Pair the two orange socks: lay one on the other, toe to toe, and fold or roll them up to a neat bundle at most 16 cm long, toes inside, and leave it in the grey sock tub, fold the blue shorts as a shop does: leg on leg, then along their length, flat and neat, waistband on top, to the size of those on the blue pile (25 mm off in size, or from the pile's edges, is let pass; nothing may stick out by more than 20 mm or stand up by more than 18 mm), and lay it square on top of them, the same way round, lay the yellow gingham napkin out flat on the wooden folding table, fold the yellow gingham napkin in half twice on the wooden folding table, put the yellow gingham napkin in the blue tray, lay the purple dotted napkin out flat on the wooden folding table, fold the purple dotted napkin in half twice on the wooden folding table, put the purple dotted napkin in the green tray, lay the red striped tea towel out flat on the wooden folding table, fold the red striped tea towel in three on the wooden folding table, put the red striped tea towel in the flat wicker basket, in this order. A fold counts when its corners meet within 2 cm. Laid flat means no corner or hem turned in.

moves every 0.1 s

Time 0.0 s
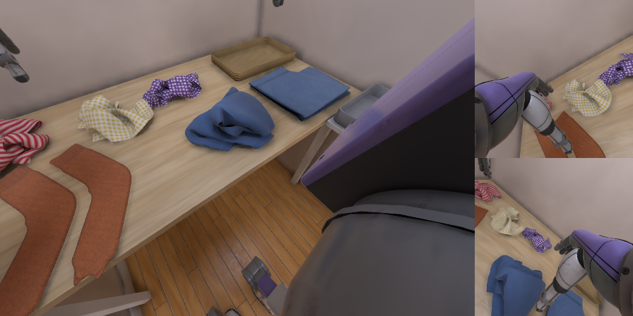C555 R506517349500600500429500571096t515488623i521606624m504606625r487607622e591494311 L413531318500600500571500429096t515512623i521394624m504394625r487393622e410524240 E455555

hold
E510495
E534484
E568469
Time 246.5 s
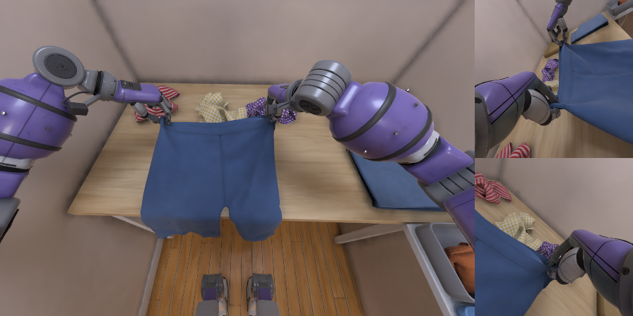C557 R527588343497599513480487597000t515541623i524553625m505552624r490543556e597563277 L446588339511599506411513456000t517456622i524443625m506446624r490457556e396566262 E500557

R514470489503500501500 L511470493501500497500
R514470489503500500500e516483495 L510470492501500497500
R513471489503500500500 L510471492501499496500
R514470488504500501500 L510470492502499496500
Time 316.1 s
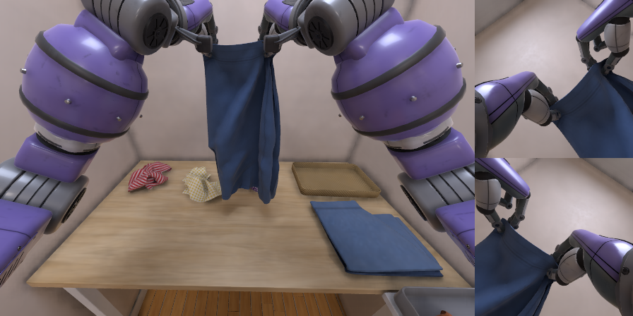C531 R518497367490559580476420555001t516540623i524555626m506556625r490543556e577541295 L484497367509559580475579445000t516459624i523445626m506447625r490457556e427544295 E500532

R501499511 L501500511 B489502500
R502499510 L502500510 B490502500
R502499508 L502500508 B491502500
R502500507 L501500507 B492502500
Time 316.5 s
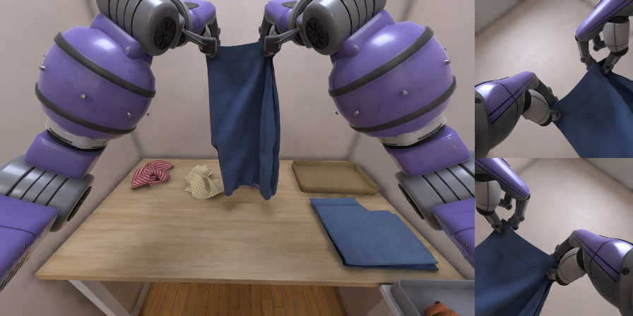C531 R518497372490559580476420555001t516540623i524555626m506556625r490543556e577541295 L485497371509559581475579445000t516459624i523445626m506447625r490457556e429543295 E500532

R501500506 L501499506 B494501500
R501500505 L501499505 B495501500
R502499504 L501500504 B496501500
R501499502 L501500502
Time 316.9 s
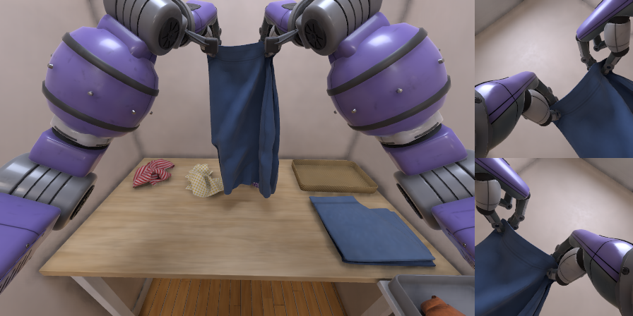C531 R519497374490559581476420555001t516540623i524555626m506556625r490543556e576541295 L485497373509559581475580445000t516459624i523445626m506447625r490457556e430543296 E500532

hold
hold
hold
hold
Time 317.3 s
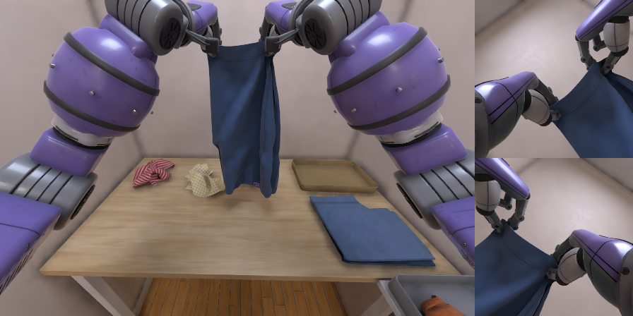C531 R519497374490558581476420555001t516540623i524555626m506556625r490543556e576541295 L485497374509559581475580445000t516459624i523445626m506447625r490457556e430543296 E500532

hold
hold
R506500502500500501500 L506500502500500501500
R514501504 L514499504
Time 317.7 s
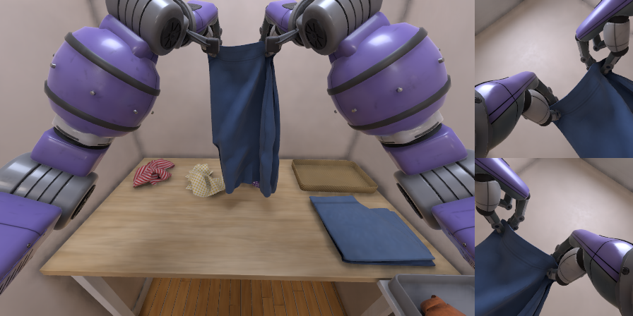C531 R520497374490558581476420555001t516540623i524555626m506556625r490543556e577541295 L486497374508559581475579445000t516459624i523445626m506447625r490457556e431543296 E500532

R523501506500500502500 L522498506499500502500
R528501507499500503500 L528498507499500503500
R530502508499500503500 L531498508499500504500
R529502508499500503500 L531497508500500503500
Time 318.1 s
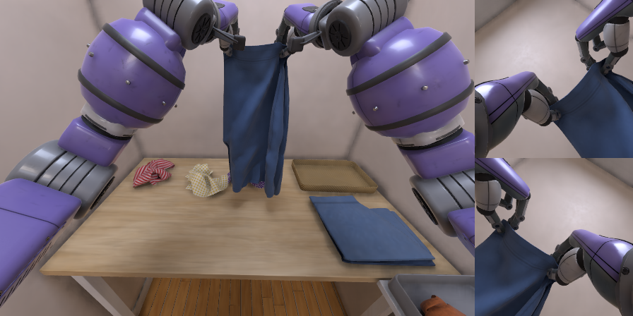C531 R530497377488559580479420556001t516540623i524555626m506556625r490543556e582543293 L497497377506560580471577444000t516459624i523445626m506447625r490457556e440539298 E500532

R529501509499500503500 L530497508500500503500
R529501508500500503500 L530498507499500503500
R530501508500500504500 L531498507499500503500
R531501508499500504500m499490495 L530498508500500503500
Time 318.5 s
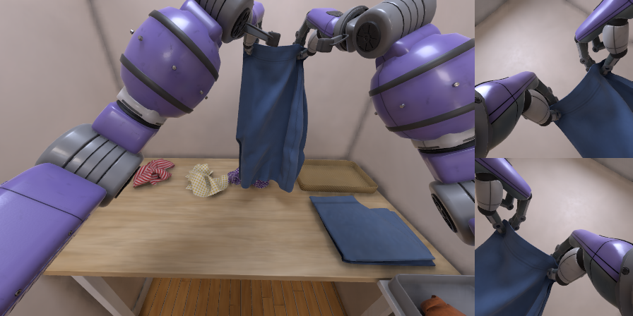C531 R543498381485559579483419557001t516540623i524555626m506556625r490543556e588544290 L510496381503562579468575442000t516459624i523445626m506447625r490457556e451533300 E500532

R530501509499500503500 L530497508500500503500
R528501508499500503500 L529497507500500503500e522479497
R523501506 L524498506500500503500e514478497
R517500504500500501500e508497496 L516498504e509482497
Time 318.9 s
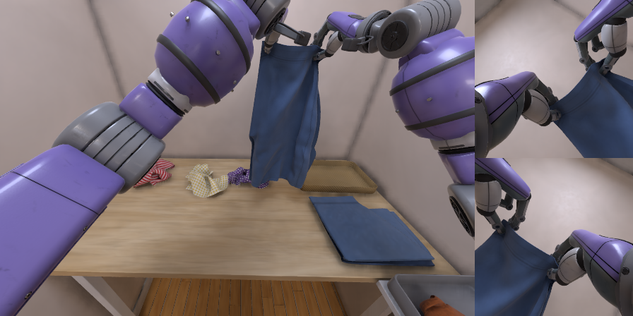C531 R555499385483559579486420558001t516540623i524555626m506556625r490543556e592543287 L522495384500562579464573442000t516459624i523445626m506447625r490457556e460525299 E500532

R508502503 L508501502i498513495e505491499
hold
hold
L499500500500500500500
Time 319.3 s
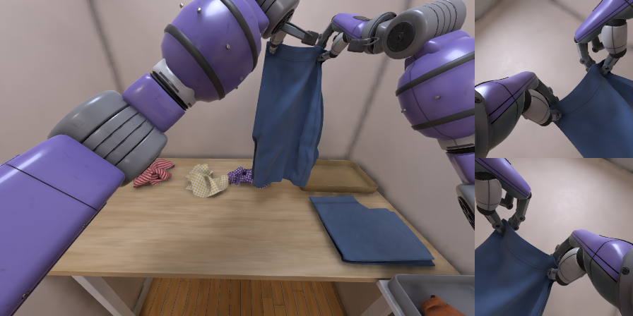C531 R557499386482560578486420558001t516540623i524555626m506556625r490543556e593543287 L524495385500562578464573442000t516460624i524446626m506447625r490457556e462523298 E500532

hold
hold
R500498499
R499498499
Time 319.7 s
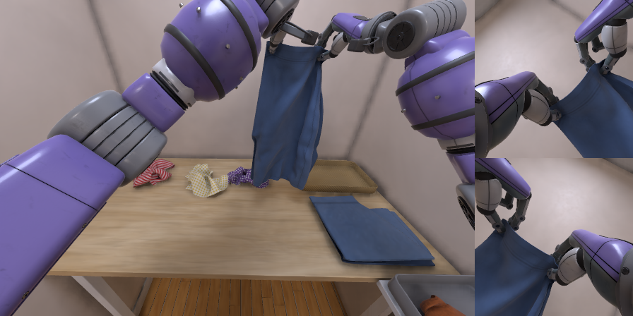C531 R557499386482560578486420558001t516540623i524555626m506556625r490543556e593543287 L524495385500562578464573442000t516460624i524446626m506447625r490457556e462523298 E500532

hold
R500500499
hold
hold
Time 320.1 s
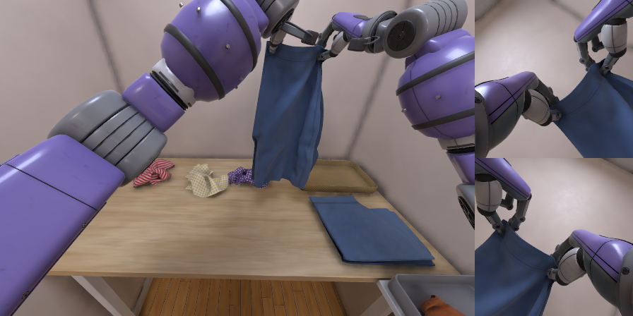C531 R557499385482560578486420558001t516540623i524555626m506556625r490543556e593543287 L524495385500562578464573442000t516460624i524446626m506447625r490457556e462523298 E500532

hold
hold
hold
hold
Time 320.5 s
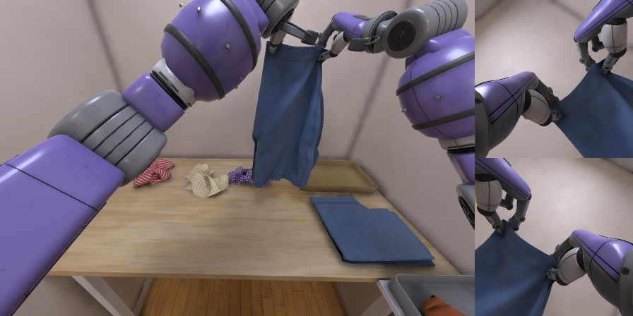C531 R557499385482560578486420558001t516540623i524555626m506556625r490543556e593543287 L524495385500562578464573442000t516460624i524446626m506447625r490457556e462523298 E500532

hold
hold
hold
hold
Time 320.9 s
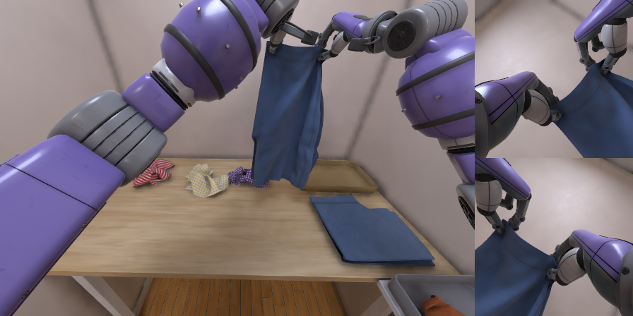C531 R557499385482560578486420558001t516540623i524555626m506556625r490543556e593543287 L524495385500562578464573442000t516460624i524446626m506447625r490457556e462523298 E500532

hold
hold
hold
hold
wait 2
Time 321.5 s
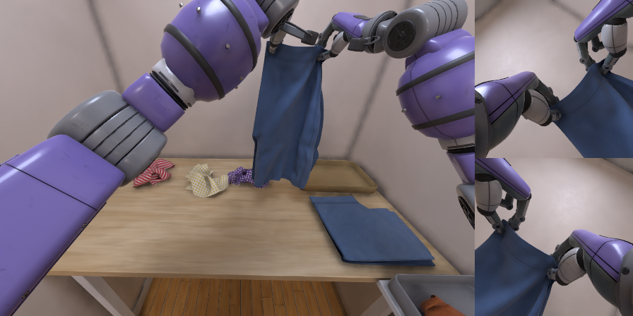C531 R557499385482560578486420558001t516540623i524555626m506556625r490543556e593543287 L524495385500562578464573442000t516460624i524446626m506447625r490457556e462523298 E500532

hold
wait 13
R500504500499500501500 L500504500499500500500
R500510500498500501500 L500510500497500500500e496500500
R500518500496499500500 L500518500496499500500e493500501
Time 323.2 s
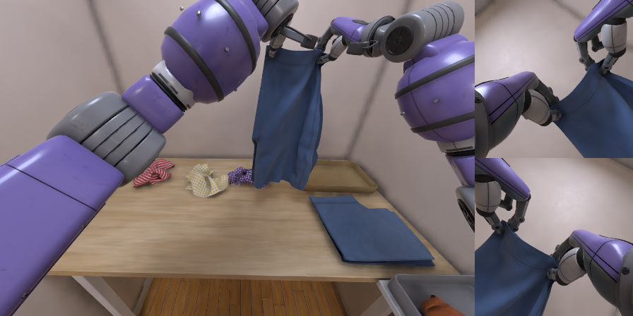C531 R557502385482561577487421560001t516540623i524555626m506556625r490543556e593544286 L524498385500564577464572440000t516460624i524446626m506447625r490457556e461523298 E500532

R499522500495499499500 L499522500496499500500e494505502
R498524500495499500500 L499524500495500500500e496510502
R497521499496500500500 L497522499495500500500e495510501
R493522498495500500500 L493522498495500500500e491511502
